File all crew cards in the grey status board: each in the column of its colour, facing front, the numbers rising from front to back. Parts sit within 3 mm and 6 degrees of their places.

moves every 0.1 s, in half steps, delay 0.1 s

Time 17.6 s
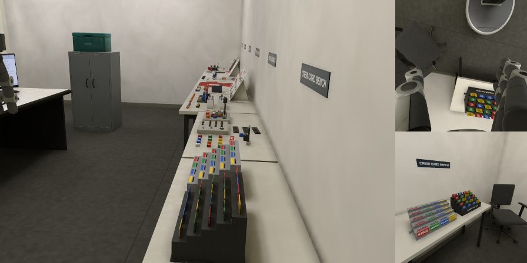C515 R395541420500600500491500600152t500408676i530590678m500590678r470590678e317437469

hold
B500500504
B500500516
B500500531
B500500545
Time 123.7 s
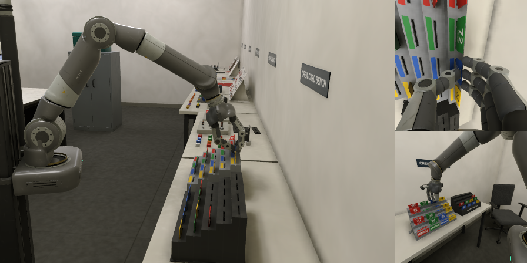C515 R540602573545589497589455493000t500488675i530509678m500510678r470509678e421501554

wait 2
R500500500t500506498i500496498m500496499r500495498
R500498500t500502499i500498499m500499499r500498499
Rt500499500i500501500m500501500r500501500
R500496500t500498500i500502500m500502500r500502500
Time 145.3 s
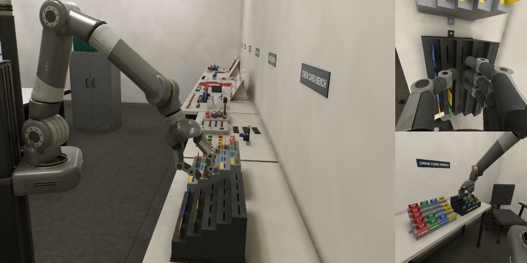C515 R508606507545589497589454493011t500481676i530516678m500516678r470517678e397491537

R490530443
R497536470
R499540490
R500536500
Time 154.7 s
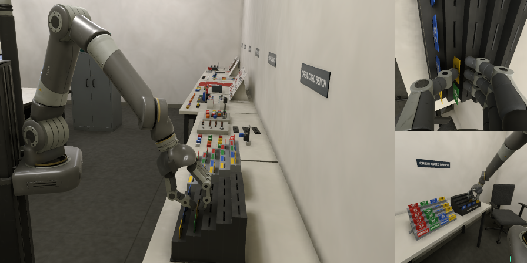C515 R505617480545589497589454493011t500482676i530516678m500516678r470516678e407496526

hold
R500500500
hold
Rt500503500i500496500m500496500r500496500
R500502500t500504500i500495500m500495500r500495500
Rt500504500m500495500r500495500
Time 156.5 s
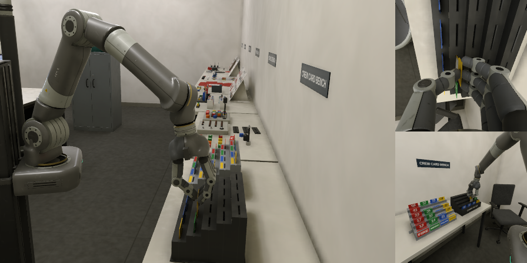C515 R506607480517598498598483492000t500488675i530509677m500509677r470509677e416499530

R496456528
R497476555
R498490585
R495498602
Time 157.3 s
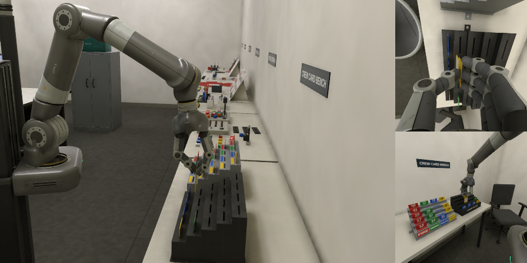C515 R504600513516599498598484492000t500488675i530508677m500509677r470509677e405493541

R494508610
R496508609
R496510609
R496512606
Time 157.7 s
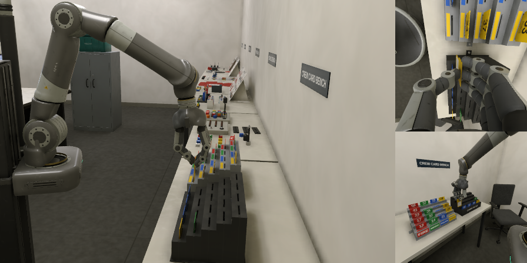C515 R503602538516599498598484492000t500488675i530508677m500509677r470509677e402492546

R495518590
R495524571
R498526541
R500522514
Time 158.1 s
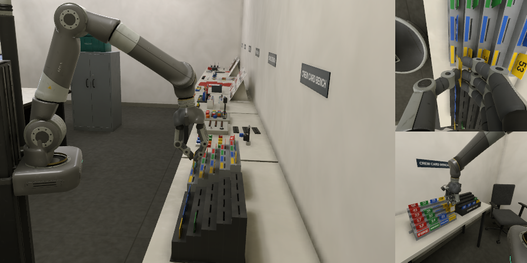C515 R502606556516599498598484492000t500488675i530508677m500509677r470509677e404493549

R500512503
R500504500
hold
hold
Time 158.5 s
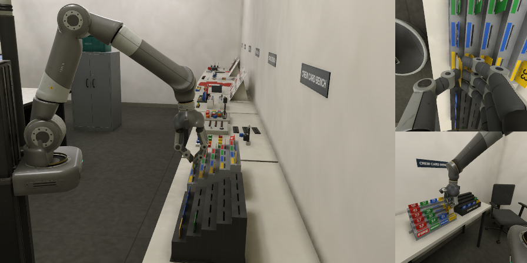C515 R502609557516599499598484492000t500488675i530508677m500509677r470509677e404493549

R501502499
R503506500500502500500
R501510501
R500514500
R497522500500500497500
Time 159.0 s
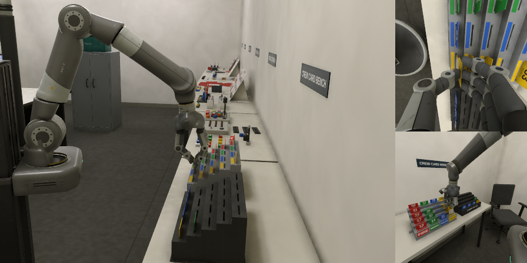C515 R502610557516599498598484491000t500488675i530508677m500509677r470509677e406494550

R497528500500500492500
R497530500499500484500
R494530500496500476500
R494530500498500472500
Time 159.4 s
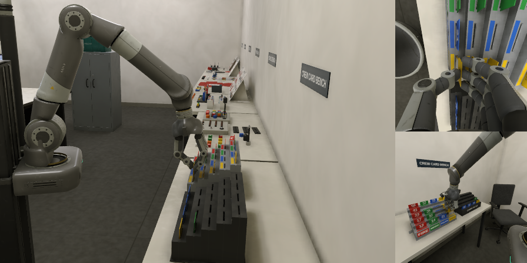C515 R502617557524597498597476491000t500488675i530508677m500509677r470509677e404493550

R494526500498498472500
R496522498496498476500
R496516501499500482500
R499510501500500489500
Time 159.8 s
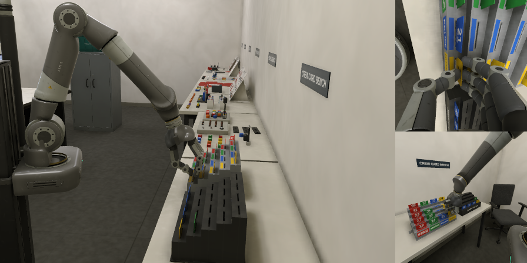C515 R501622557542591496590458493000t500488675i530509678m500509677r470509678e400492551

hold
R500500500
hold
Rt500507498m500497499r500497499
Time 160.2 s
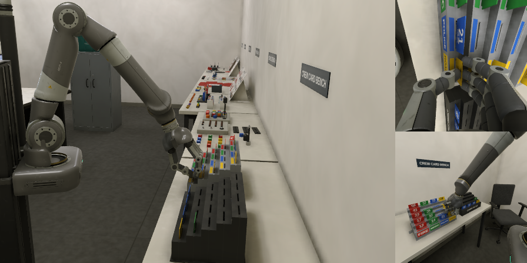C515 R501623557545589496589455493000t500488675i530509678m500509677r470509678e400492551

Rt500502499i500499499m500499499r500499499
R501498499t500499500i500501500m500501500r500501500
R500496500t500498500i500502500m500502500r500502500
R500494500t500497500i500503500m500503500r500503500
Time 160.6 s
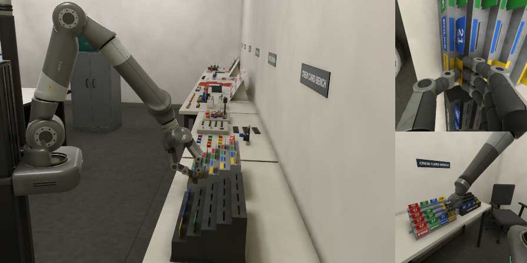C515 R501622557545589496589455493000t500487675i530510678m500511678r470511678e399492551

R500488500t500496500i500503500m500503500r500503500
R500478497
R499466482t500498500i500504500m500503500r500503500
R500460462t500499501m500503500r500503500
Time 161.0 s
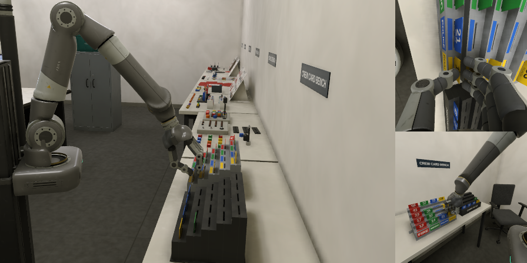C515 R501619556545589496589455493007t500483675i530513678m500513678r470513678e396491549

R502464432t500499501
R502472407t500499501
R504482394
R504488391t500499500
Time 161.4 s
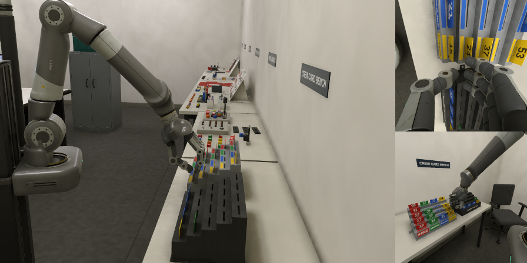C515 R501611540545589496589455493010t500482676i530516678m500516678r470516678e392490544

R501490391
R501492391
R503492393
R504492391
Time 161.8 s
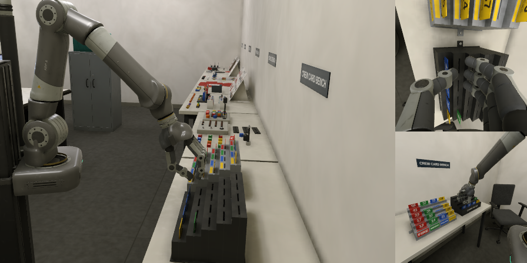C515 R502609516545589497589455492011t500481676i530516678m500516678r470516678e394490540

R503490390
R501490391
R501492391
R501492391
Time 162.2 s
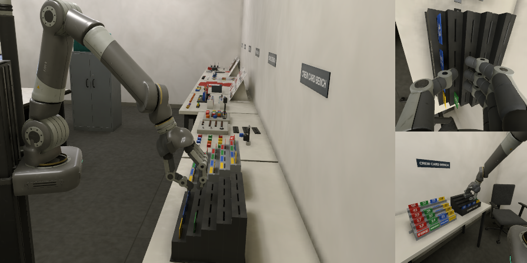C515 R503607491545589497589455493011t500481676i530516678m500516678r470516678e400492534

R501494391
R503500395
R502512415
R502524438
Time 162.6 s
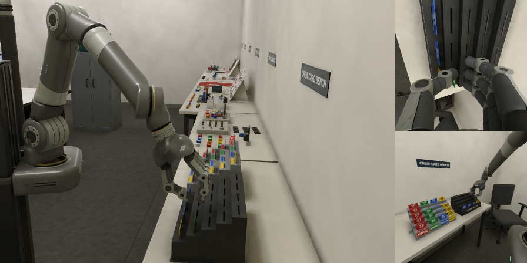C515 R503607468545589497589455493011t500481676i530516678m500516678r470516678e408496525

R501534466
R500538489
R500534500
R499528501
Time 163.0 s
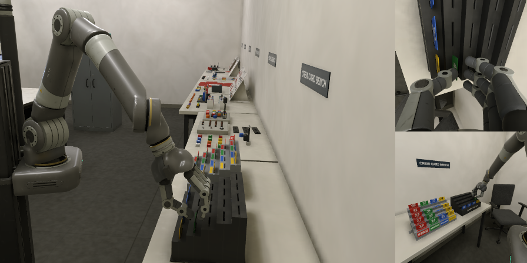C515 R503614461545589497589455493011t500481676i530516678m500516678r470516678e412499520

R499516501
hold
hold
hold
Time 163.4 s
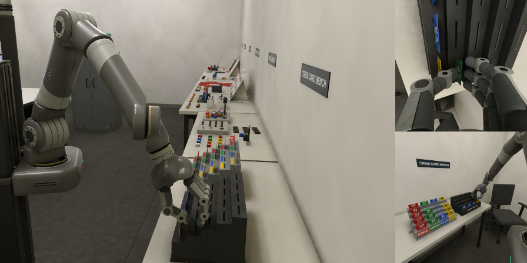C515 R503617462545589496589455493011t500481676i530516678m500516678r470516678e413499520

R500502500t500504500i500496500m500496500r500496500
Rt500505500r500495500
R500502500i500495500m500495500r500495500
Rt500505500i500495500m500495500r500495500
Rt500505500i500495500m500495500r500495500
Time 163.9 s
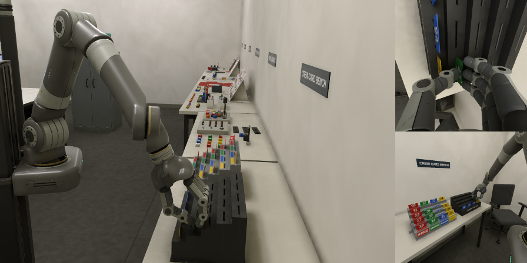C515 R503618462545589496589455493003t500485676i530512678m500512678r470512678e413499520

R500498500t500499500i500495500m500495500
R503492500500500508500t500504498i500499499m500499499r500498499
R504484502501500518500t500509496i500498498m500497498r500497498
R507476502504498527500t500513494i500497497m500497497r500496497
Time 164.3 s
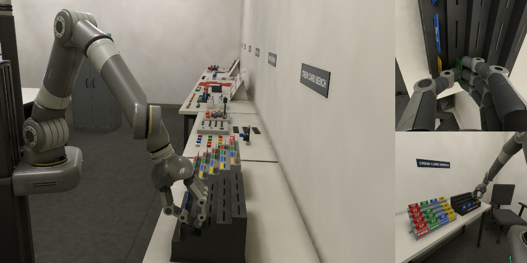C515 R503616462541591496591459493000t500486676i530509678m500509678r470509678e415500521

R504468499502500531500i500496498m500496498
R506462497502500531500i500495498m500495498r500495498
R506456500502500526500t500510496
R503448500501500516500
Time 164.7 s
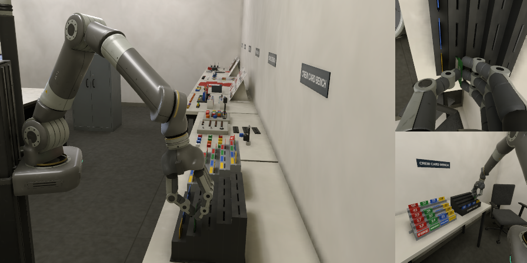C515 R504609462521598499597479493000t500488675i530509677m500509677r470509677e422503523

R500444506
R505454526
R511468553
R521478580
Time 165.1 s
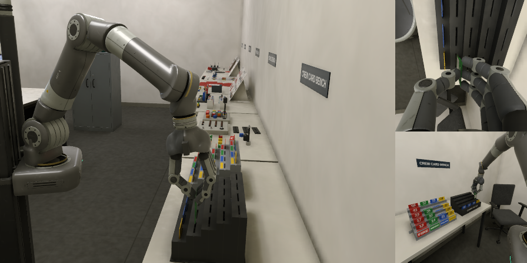C515 R505599465517599499598483492000t500488675i530509677m500509677r470509677e420501527

R521482598
R521488604
R524492604
R524492604
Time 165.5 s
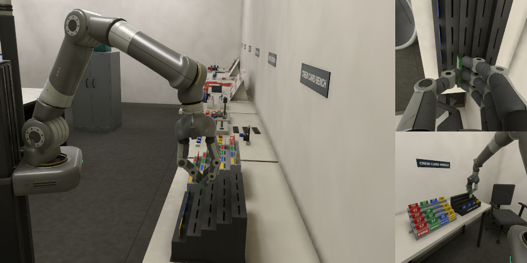C515 R510595487517599499598483492000t500488675i530509677m500509677r470509677e416498535

R523494605
R523492605
R524492604
R524494604
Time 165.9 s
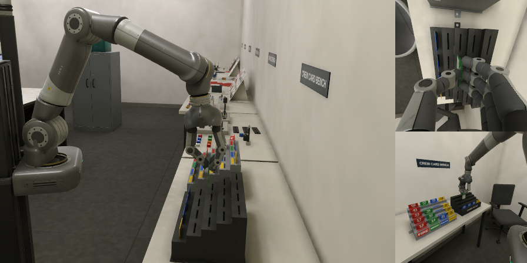C515 R515594510517599499598483492000t500488675i530509677m500509677r470509677e414496542

R524494604
R523492605
R523492605
R523494602
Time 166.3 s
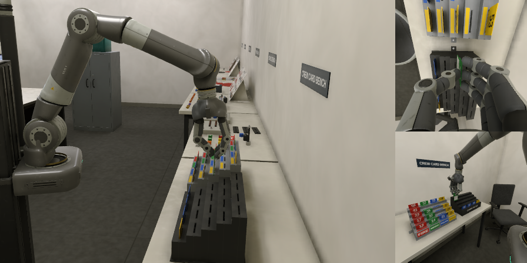C515 R520592534516599499598483492000t500488675i530509677m500509677r470509677e415497548

R523494602
R523492602
R524492607
R524494607
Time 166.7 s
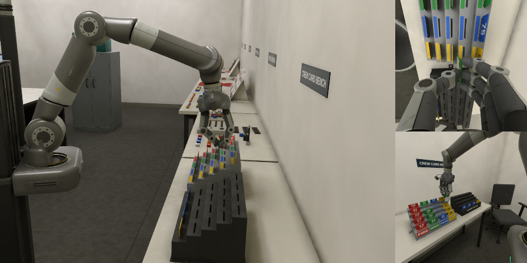C515 R525590557516599499598484492000t500488675i530509677m500509677r470509677e419500555

R523494602
R523494602
R521498601
R520506588
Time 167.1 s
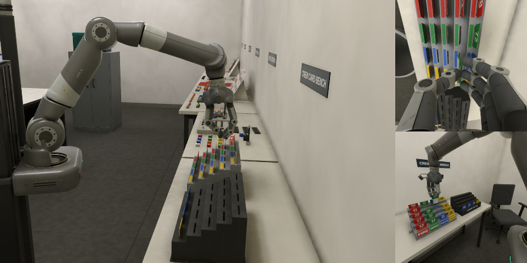C515 R530589580516599499598484492000t500488675i530509677m500509677r470509677e424505564

R517514567
R509518536
R502520514
hold
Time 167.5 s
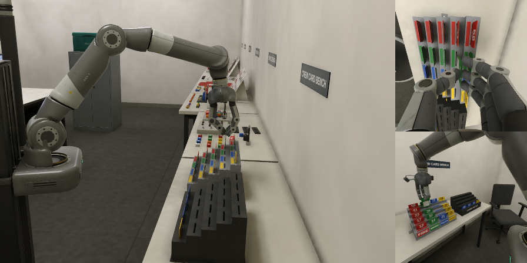C515 R533592593516599498598484492000t500488675i530509677m500509677r470509677e428508568

R500504500
hold
hold
R499510499
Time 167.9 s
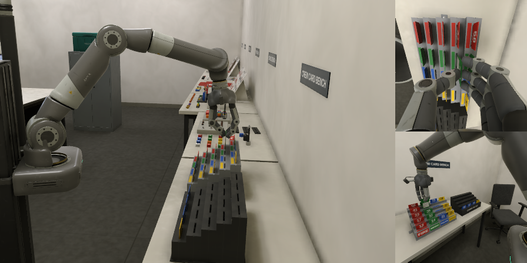C515 R533593593517599499598483493000t500488675i530509677m500509677r470509677e428508568

R497520500
R499526501500500497500
R499528501499500493500
R499530499499500484500
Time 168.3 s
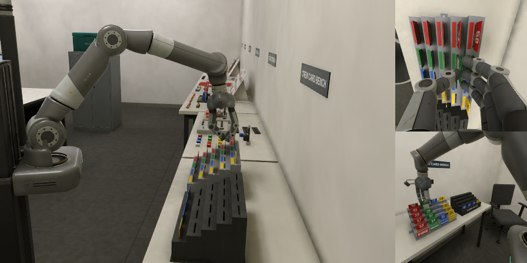C515 R533599593519598498598481492000t500488675i530509677m500509677r470509677e427508569

R496532498498500477500
R494528500498500472500
R496526501498500472500
R497522500499500476500
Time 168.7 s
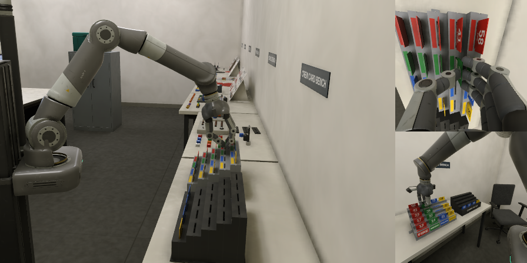C515 R533606593537593497593463493000t500488675i530509677m500509677r470509678e420503569

R497518500498500480500
hold
R500502500499500496500
R501500499
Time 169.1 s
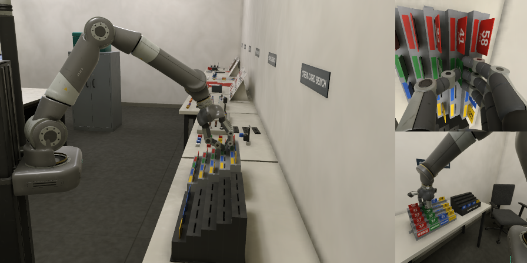C515 R532608593545589496589455493000t500488675i530510677m500510678r470509678e417502570

hold
Rt500508497i500496499m500496499r500495498
Rt500503499i500499500m500499500r500498500
R500498500t500499500i500501500m500501500r500501500
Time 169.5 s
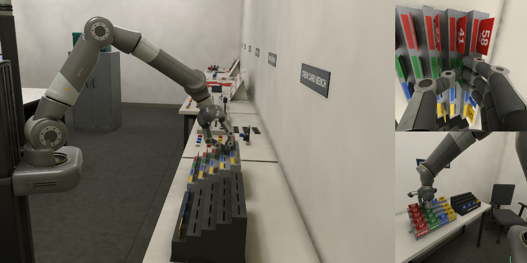C515 R532608593545589496589455493000t500488675i530510678m500510678r470510678e416502570

R500496500t500498500i500502500m500502500r500502500
R500494500t500497499i500503499m500503499r500503499
R500488500t500496500i500504500m500504500r500504500
R500478497t500496500i500503500m500503500
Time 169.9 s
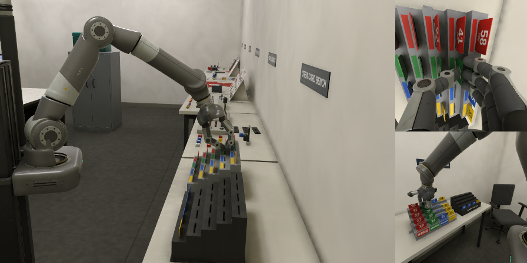C515 R532606593545589496589455493004t500485675i530513678m500513678r470513678e416501570

R493470487m500503500r500503500
R484468468i500502500r500502500
R473478440t500499500r500502500
R463492417t500499500
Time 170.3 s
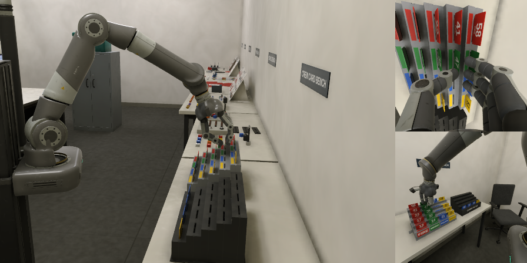C515 R529600585546589496589454493010t500482675i530516678m500516678r470516678e411498565

R457504408
R456510404
R454512403
R454514403
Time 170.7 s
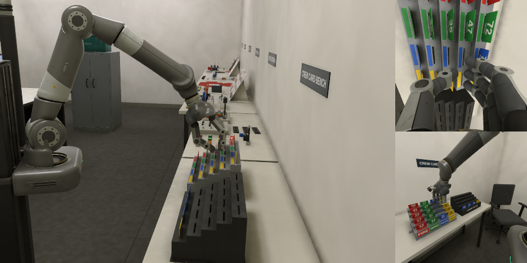C515 R519602564546589496589454494011t500482675i530516678m500516678r470517678e402493555

R454514403
R456514404
R456514404
R456514404
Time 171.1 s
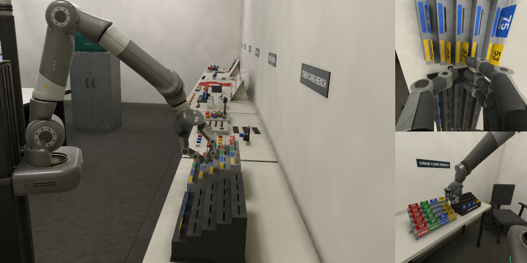C515 R509605543546589496589454493011t500482675i530516678m500516678r470517678e394490547

R456518404
R459524407
R465536423
R473544443
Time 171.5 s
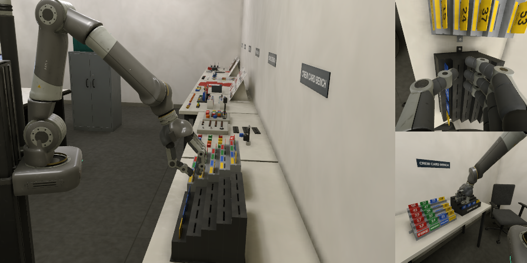C515 R500611523546589497589454493011t500482675i530516678m500516678r470517678e392490543

R484546468
R495544489
R499538499
R501528501
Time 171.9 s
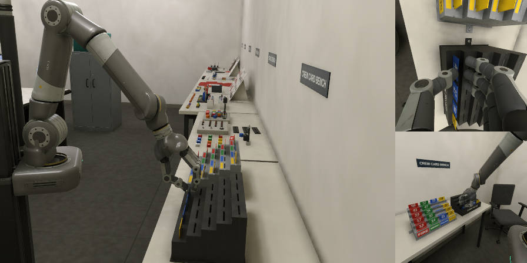C515 R498620519545589496589455493011t500482675i530516678m500516678r470517678e398491542

R500514500
R500504500
hold
hold
R500502500t500504500i500496500m500496500r500495499
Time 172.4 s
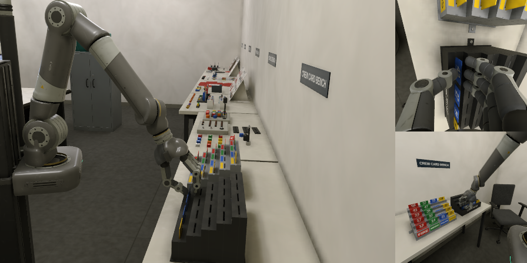C515 R498622519545589496589455493011t500482675i530516678m500516678r470517678e399491542

Rr500495499
R500502500i500496500m500496500r500495500
Rt500504500i500495500m500496500r500496500
Rt500504501i500495500m500496501r500496501
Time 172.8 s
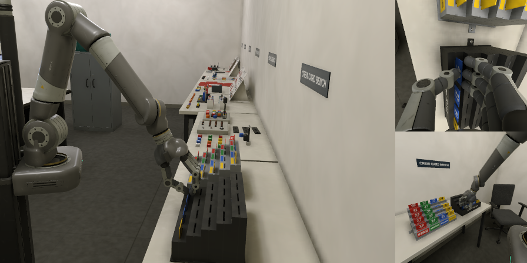C515 R498622519546589496589454493003t500485675i530514678m500512678r470511678e399491542

R500502500501500501500t500499500i500494499m500496500r500495500
R501496501501500510500i500493499m500496500r500499500
R504486502501500518500t500505498i500497499m500498499r500498499
R506476500502500526500t500510496i500498499m500497498r500497498
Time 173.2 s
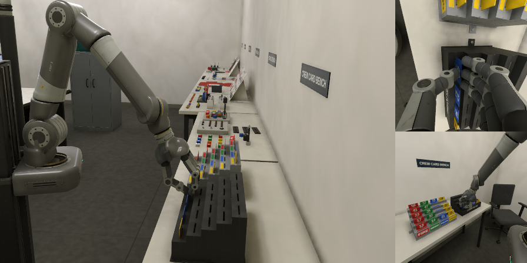C515 R499621519539592497592461493000t500485676i530509678m500509678r470509678e400492543

R506468497502500531500t500514494i500498498m500496497r500495497
R506462497502500531500t500511496i500497498
R504456499501502527500i500495498m500495498r500495498
R503448500501500516500
